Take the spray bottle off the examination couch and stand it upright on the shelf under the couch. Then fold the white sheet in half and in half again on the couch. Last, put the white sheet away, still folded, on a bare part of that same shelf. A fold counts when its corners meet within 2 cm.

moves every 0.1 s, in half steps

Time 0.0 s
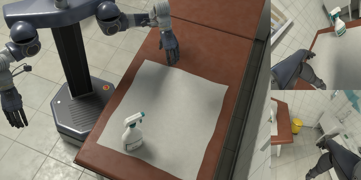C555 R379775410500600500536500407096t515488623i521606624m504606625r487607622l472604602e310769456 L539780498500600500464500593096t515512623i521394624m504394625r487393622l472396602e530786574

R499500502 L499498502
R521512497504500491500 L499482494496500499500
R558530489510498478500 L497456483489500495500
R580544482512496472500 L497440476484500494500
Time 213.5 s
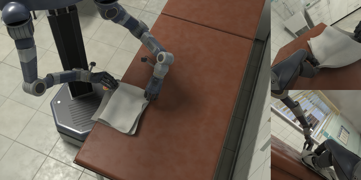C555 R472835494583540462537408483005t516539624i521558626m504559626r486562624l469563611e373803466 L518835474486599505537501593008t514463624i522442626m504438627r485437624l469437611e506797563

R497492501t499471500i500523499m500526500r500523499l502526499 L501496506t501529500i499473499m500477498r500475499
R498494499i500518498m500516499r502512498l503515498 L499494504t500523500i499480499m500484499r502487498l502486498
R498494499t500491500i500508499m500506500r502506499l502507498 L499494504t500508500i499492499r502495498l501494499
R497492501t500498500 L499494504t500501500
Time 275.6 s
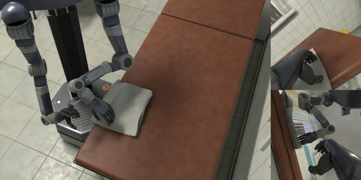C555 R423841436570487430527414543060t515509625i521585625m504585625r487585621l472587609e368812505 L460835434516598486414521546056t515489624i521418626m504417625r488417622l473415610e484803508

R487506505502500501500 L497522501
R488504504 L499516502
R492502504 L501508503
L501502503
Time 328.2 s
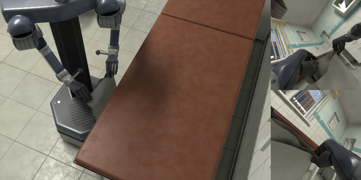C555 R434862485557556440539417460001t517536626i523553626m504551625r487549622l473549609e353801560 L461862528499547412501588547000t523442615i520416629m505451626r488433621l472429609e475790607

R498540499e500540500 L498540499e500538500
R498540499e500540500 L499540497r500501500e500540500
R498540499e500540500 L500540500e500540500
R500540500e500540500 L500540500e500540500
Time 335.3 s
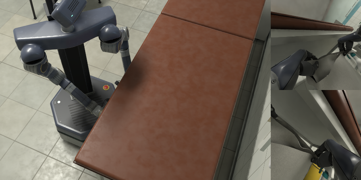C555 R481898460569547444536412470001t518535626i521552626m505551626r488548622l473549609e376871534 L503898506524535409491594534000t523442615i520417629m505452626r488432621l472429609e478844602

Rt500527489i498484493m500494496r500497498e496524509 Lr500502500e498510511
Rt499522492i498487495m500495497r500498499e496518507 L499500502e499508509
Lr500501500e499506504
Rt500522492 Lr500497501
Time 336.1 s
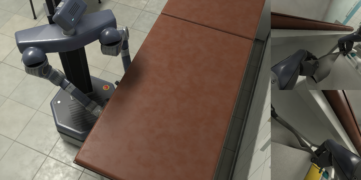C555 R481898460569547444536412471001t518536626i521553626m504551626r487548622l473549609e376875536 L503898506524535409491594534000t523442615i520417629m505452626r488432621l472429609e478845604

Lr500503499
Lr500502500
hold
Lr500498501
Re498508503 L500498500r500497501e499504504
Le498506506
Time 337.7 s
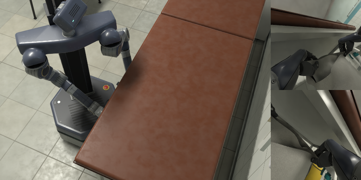C555 R486899458569546444536411471001t518536626i521553626m504551626r488548622l473549609e379877534 L508898504525532409491595531000t523442615i520417629m505452626r488432621l472429609e479849603

R551500474t500527490i499483493m500493497 L553502475494496498500r500502500
R554502474499498497500t500530487i499481492m500493496r501496498 L554500476492494497500r500499500
R552502477498498496500t501533485i498480491m501492495 L551500479494494498500r500497501
R542500480t501536483i497478490m501491495 L543500483495496497500
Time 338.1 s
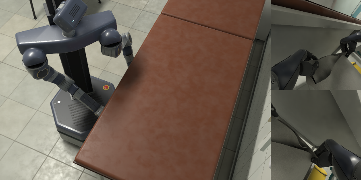C555 R498899453571544445535410473000t518536626i520553626m504550625r488547622l473549609e391877527 L520899498529528408491596526000t523442615i520417629m505453625r488433621l472429609e483855598

R536498483498498499500t502538481i498476489m501490495 L536500486495496497500r500501500
R534498485499498497500 L533500486496496499500r500501500
R529500486499498497500 L529500489496496499500
R516498491 L516500494r500499500
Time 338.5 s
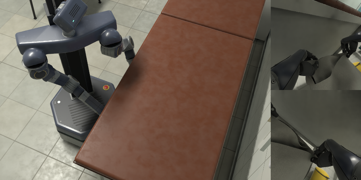C555 R506899449572543445534410474000t519536626i522553626m505550625r488547622l473549609e399876522 L527899495531524408492597523000t523442615i520417629m505453625r488433621l472429609e486859594

L504498501
R500498500
Lr500501500
R498498499 L499498502
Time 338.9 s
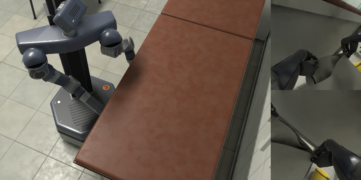C555 R507899449572543446534409474000t519536626i522553626m505550625r488547622l473549609e400875522 L528899494531524408492597522000t523442615i520417629m505453625r488432621l472429609e486859593

hold
Lr500499500
Lr500498500
Re496508499 Lr500499500
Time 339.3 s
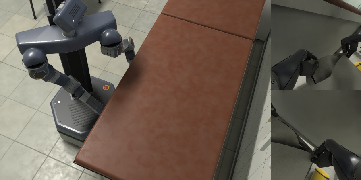C555 R507899449572543446534409474000t519536626i522553626m505550625r488547622l473549609e400875522 L528899494531524408492597522000t523442615i520417629m505453625r488432621l472429609e486859593

L499496502r500501500
R497496501e495518504 Lr500503499e505502511
Re493524507 Lr500502500e503506514
R498498499e494530508 Lr500499500e499512516
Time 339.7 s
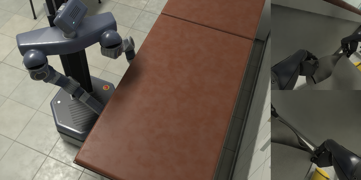C555 R507899449572543446534410474000t519536626i522553626m505550625r488547622l473549609e399879523 L528899494531524408492597523000t523442615i520417629m505453625r488434621l472429609e487860595

Re496532509 Le496514517
Re494536508 Lr500498500e495516518
Re494538508 Lr500501500e495516518
Re496538509 Lr500502500e495516518
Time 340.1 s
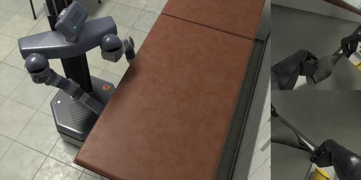C555 R507899449572543446534410474000t519536626i522553626m505550625r488547622l473549609e398887524 L528899494531524408492597523000t523442615i520417629m505453625r488432621l472429609e486864599

Re497538508 Le495518518
Re498538506 Lr500499500e494518516
Re499534504 Lr500497501e495516514
Re499530504 L499498502e497514512
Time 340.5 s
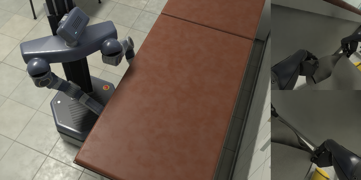C555 R507899449572543446534410474000t519536626i522553626m505550625r488547622l473549609e397895526 L528899494531524408492597523000t523442615i520417629m505453625r488433621l472429609e485868602

Re501524503 Lr500501500e496512509
R498500499e501518503 Lr500501499e496508507
Re502512501 L498498503
hold
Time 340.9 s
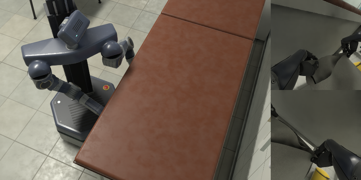C555 R507899449572543446534410474000t519536626i522553626m505550625r488547622l473549609e397899527 L528899494531524408492597523000t523442615i520417629m505453625r488433621l472429609e485870604

Lr500501500
Lr500502500
hold
Lr500499500
Lr500497501
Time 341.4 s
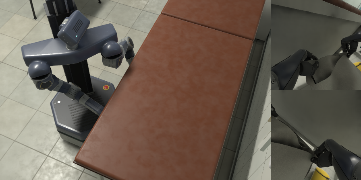C555 R507899449572543446534410474000t519536626i522553626m505550625r488547622l473549609e397899527 L528899494531524408492597523000t523442615i520417629m505453625r488433621l472429609e484870604

hold
Re507494507 Lr500501500
Re515486517 Lr500501499
Re520482523
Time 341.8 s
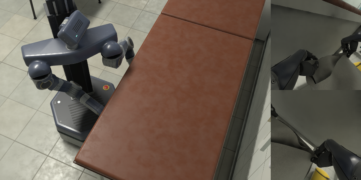C555 R507899449572543446534409474000t519536626i522553626m505550625r488547622l473549609e399898528 L528899494531524408492597523000t523442615i520417629m505453625r488433621l472429609e484870604

Re523478523
Re525476524 L499498502r500501500
Re528472523
Re530468523
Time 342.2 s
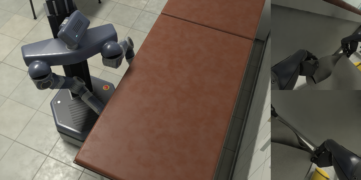C555 R506899449572542446534409474000t519536626i522553626m505550625r488547622l473549609e404893534 L528899494531524408492597523000t523442615i520417629m505453625r488434621l472429609e484870604

Re533464522 Lr500499500
Re538460523
Re541454521
R508500496e542458506 L508498498500498500500r500501500
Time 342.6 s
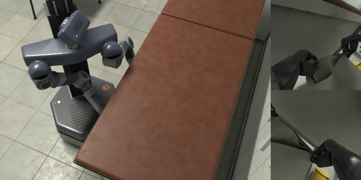C555 R507899449572542445534409474000t519536626i522553626m505550625r488547622l473549609e412884539 L528899494532524408492597523000t523442615i520417629m505453625r488433621l472429609e484870604

R528502487498498499500e541474482 L527500489500496500500e493522488
R546504478498496499500e543486461 L545502480502492501500e495536479
R557502473 L557502476502490501500r500499500e507534476
R562502472499496497500 L560502475502490501500
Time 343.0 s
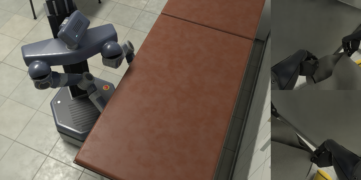C555 R517900444573542447534409476000t519536626i522553626m505550625r488547622l473549609e421879532 L539899489536525410491597523000t523442615i520417629m505453625r488433621l472429609e485876600

R562504472499496497500 L560504475500490500500
R558508471501496498500 L559508477500490500500r500501500
R553516475500496500500 L553518478503492502500
R537528481 L536530486505494503500
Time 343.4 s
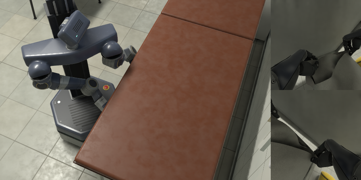C555 R530903439575542448535409477000t519536626i522553626m505550625r488547622l473549609e429876518 L551903484541527413488596524000t524442615i520417629m505453625r488434621l472429609e491882593

R512540493503498502500 L512540496506496502500r500499500
R489546502504500505500 L491546506506498502500
R473548511504502505500 L476548515508502503500
R466546515506502506500 L466548518509506504500r500501500
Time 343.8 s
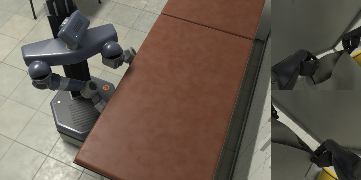C555 R527914440573546449538411474000t519536626i522553626m505550625r488547622l473549609e429878514 L548914485539532414487595530000t524442615i520417629m505453625r488433621l472429609e490884591

R460544516506502506500 L459546521509506504500
R457544517506504506500 L457544521509506504500e495488514
R456544519504504508500 L458542520509508504500r500499500
R456544519504504508500 L459544521511508505500
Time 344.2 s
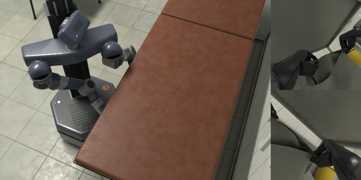C555 R518924444569552449542415469000t519536626i522553626m505550625r488547622l473549609e424882521 L539924489534540415486592537000t524441615i520417629m505453625r488433621l472429609e489882594

R459542518506504506500 L457544521511508505500
R459542518506504506500 L457544521512508503500m500509495r500501500
R459542518506504506500 L458544520512510503500r500502500
R459544518506506509500t500532486i497480491m500492496 L458542520514510505500
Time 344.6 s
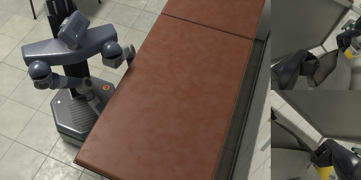C555 R508934448564558450545418464000t519536626i522552626m505550625r488547622l473549609e419885526 L530934494527548416485588546000t526442615i521417629m507453625r488434621l472429609e488880596

R459544518508506510500t499524491i498484494m500495497r500498499 L459542518518512505500r500499500
R461542519508506510500t498521493i498486495m500495498e490496522 L459542518519514503500r500497501
R462544518509508511500 L459544518519514503500
R463544519509508511500t497524491i495485494m500494497 L460542516521514505500r500501500
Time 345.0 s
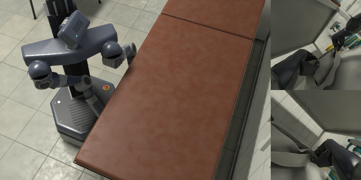C555 R499945452557566450549425456001t519535626i522552626m505550626r487548622l473549609e416885531 L521944498517560422488580559000t526442615i521417629m507453625r488432622l472429609e490877597

R461544519509506511500t498523492i497486495m500495497 L460542516521514505500r500501499
R459540518509506508500 L458538515519514503500
R460536516507506507500 L459534518517510504500
R463528516506504506500 L463526516512506503500r500501500
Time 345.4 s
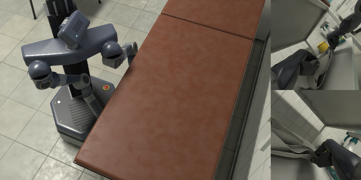C555 R491954456550572452552431450001t518535626i520552626m504551626r487548622l473549609e413885535 L512953502509571430491571570000t526442615i521417629m507454625r488433621l472429609e492875598

R468520512 L469518513509504501500r500502500
R474514509501500503500 L473512511506502502500
R479510510501500503500 L476510510r500499500
R477508509 L476510510504502501500r500497501
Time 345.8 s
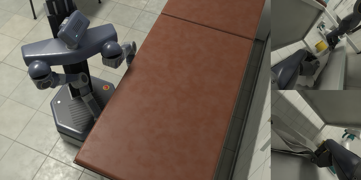C555 R485957459549573453553432449001t518535626i520552626m504551626r487547622l473549609e410886538 L506956504508573432492568573000t527442615i520415629m507453625r488434621l472429609e490874599

R477508509502500501500e495496511 L478510512
R483506508e502494508 L482508509r500501500
R491504503 Lr500501500
hold
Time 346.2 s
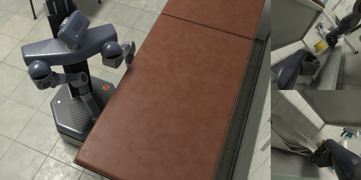C555 R482958460549574453553432449002t518535626i520552626m504551626r487547622l473549609e409886540 L503957506507574433492567573000t527443616i520415629m507453625r488433621l472429609e489874600

Lr500499500
Lr500498500
Lt492496498i500503500m498506496r500497500l500499500
Lt489518507i500498499m497490502r500488501l500493501
Lt488545510i501490497m499467503r500479501l500480499
Lt491553508i501490497m499456501r500482501l500479498
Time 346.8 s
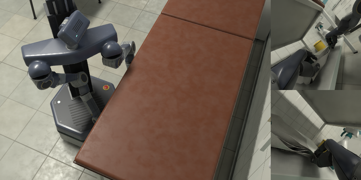C555 R482958460549574453553432449002t518535626i520552626m504551625r487547622l473549609e409886539 L503957506507574433492567574017t520459622i520412628m505442627r487420622l472419610e489874600

Lt494549501i501494498m499464498r500486499
Lt497531496m499483497r500492499l500494498
Lt497531496m500493499
Lt498531495m500498500
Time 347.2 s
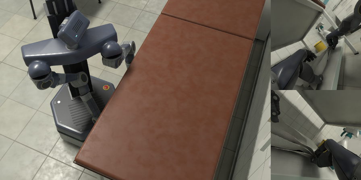C555 R482958460549574453553432449001t518535626i520552626m504551625r487547622l473549609e409886539 L503956505507573432492568573067t516488625i521406626m504407625r487406622l472404607e489874600

L500510507t498531494
Lt498532493
Lt499532493
Lt499532493
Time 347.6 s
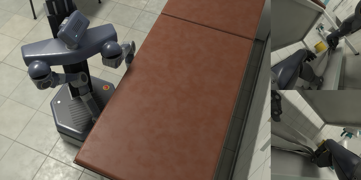C555 R482958460549574453553432449001t518535626i520552626m504551625r487547622l473549609e409886539 L503955505507573432492569572071t515492625i521406626m504406625r487405622l472404607e489874600

Lt500531493
Lt500529493
L502516508t501527494
Lt501525494
